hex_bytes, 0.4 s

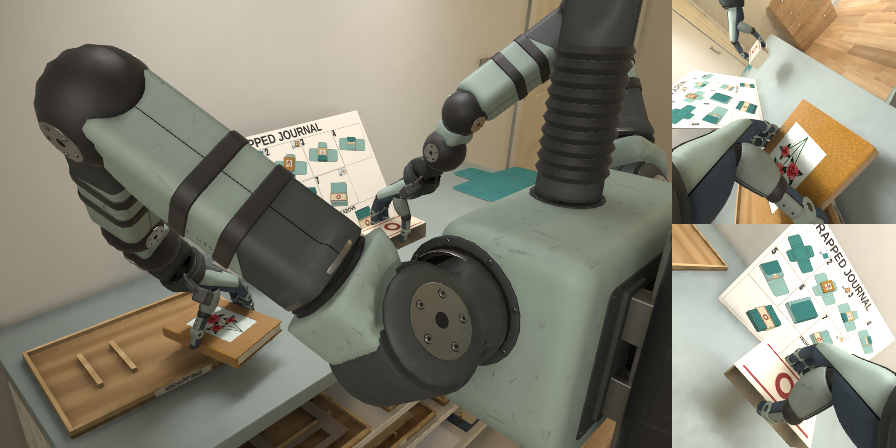R 103 420 916, 0 100 0, -67 0 74, 44, tips 13 10 104, 17 71 105, 3 62 105, -10 66 102. L -169 473 687, 0 100 0, -55 0 -84, 81, tips 13 20 99, 18 -94 101, 3 -93 104, -11 -92 101. Base. Camera 1397, 0 40 91, 100 0 0

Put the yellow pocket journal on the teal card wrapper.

8067FF7FE800800800A188008008008008008008008008008008008007FF80680180080080000080080080080080080080080080080080080080A471800
